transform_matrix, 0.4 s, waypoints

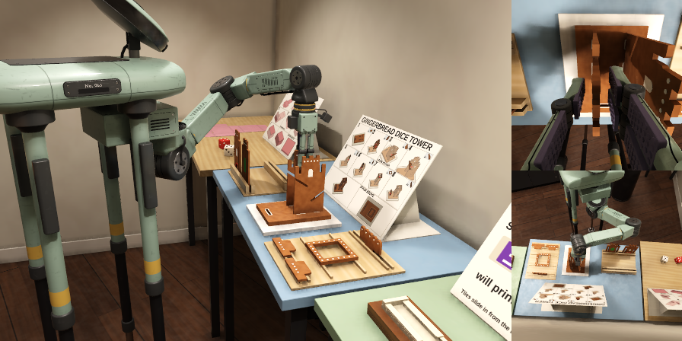R 566 -235 1035, 0 -2 -100, -38 -93 2, 26. Base. Camera -288 -1116 1418, 57 75 -32, 80 -61 1
matrix: 0.927 -0.375 -0.003 0.566 -0.375 -0.927 -0.019 -0.235 0.005 0.019 -1.000 1.035; gripper: 0.026
base: 0.000 0.000 0.000

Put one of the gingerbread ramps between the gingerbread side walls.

matrix: 0.927 -0.375 0.011 0.559 -0.374 -0.927 -0.023 -0.243 0.019 0.017 -1.000 1.096; gripper: 0.038
